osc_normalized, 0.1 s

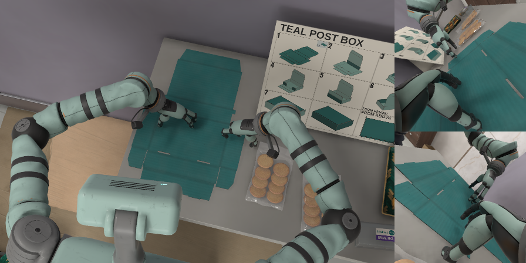R 570 -143 28, 0 5 -100, 9 99 5, 43, tips 13 0 102, 13 74 100, 5 37 63. L 578 39 27, 0 0 -100, -26 97 0, 77, tips 13 5 104, 18 -84 105, 3 -84 105. Base. Camera -71 -190 1413, 42 11 -90, 24 -97 0

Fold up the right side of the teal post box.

[-0.001, -0.002, -0.047, 0.000, 0.000, 0.000, 0.28, 0.000, 0.017, -0.009, 0.001, -0.006, -0.006, 0.000, 0.000, 0.000, -0.002, -0.002, -0.028, 0.000, 0.000, 0.000, -0.85, 0.001, 0.007, -0.003, 0.000, 0.000, 0.000, 0.000, 0.011, 0.000, 0.000, 0.000, 0.000]
